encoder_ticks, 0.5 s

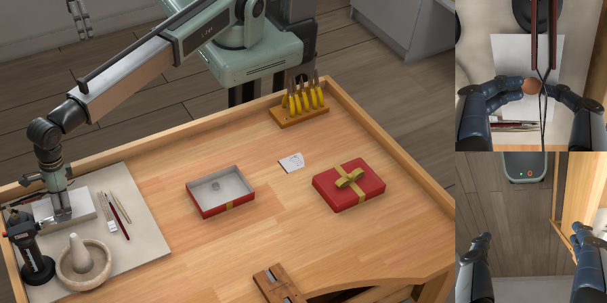R joints -27 115 114 0 -115 -63, 482 48 282, 0 0 -100, 0 100 0, 126, tips 0 -75 146, 12 74 147, -12 74 147. L joints 24 88 274 0 -84 60, 698 462 36, 6 3 -100, -10 -99 -3, 24, tips 0 22 129, 12 -18 130, -12 -19 130. Torso joints 679. Camera 732 1488 1191, -31 -62 -72, -89 45 -1
1743,3358,114,2047,738,1329,126,0,-75,146,12,74,147,-12,74,147,2324,3054,274,2049,1087,2731,24,0,22,129,12,-18,130,-12,-19,130,679

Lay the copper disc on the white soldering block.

1743,3358,114,2047,738,1329,126,0,-75,146,12,74,147,-12,74,147,2325,3053,275,2049,1088,2730,22,0,22,130,12,-17,131,-12,-18,130,679
